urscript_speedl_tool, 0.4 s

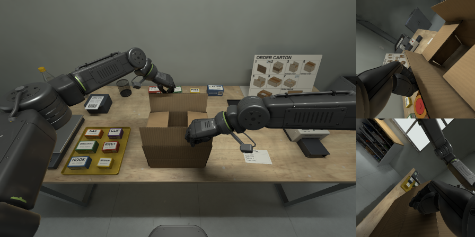R 50 402 242, -21 97 10, -98 -21 -2, 0, tips 11 43 102, 18 39 104, 3 42 105, -10 42 102, -20 43 91. L -49 400 493, 5 98 19, -100 5 1, 0, tips 13 -40 102, 18 -41 105, 6 -41 105, -11 -41 102, -23 -74 92. Base. Head 0 49. Camera 1539, 0 75 66, 100 0 0

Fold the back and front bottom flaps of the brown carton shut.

speedl(in_tool([-0.048, -0.004, 0.021, 0.00, 0.00, 0.00]), a=5) # right
rq_move(255) # right
set_thumb([0.000, 0.000, 0.000]) # right
set_index([0.000, 0.000, 0.000]) # right
set_middle([0.000, 0.000, 0.000]) # right
set_ring([0.000, 0.000, 0.000]) # right
set_little([0.000, 0.000, 0.000]) # right
speedl(in_tool([0.050, -0.001, -0.023, 0.00, 0.00, 0.00]), a=5) # left
rq_move(255) # left
set_thumb([0.000, 0.007, 0.006]) # left
set_index([0.000, -0.004, 0.004]) # left
set_middle([0.000, 0.000, 0.000]) # left
set_ring([0.000, 0.000, 0.000]) # left
set_little([0.000, 0.000, 0.000]) # left
set_base([0.000, 0.000, 0.000])
set_head([0.00, 0.00])
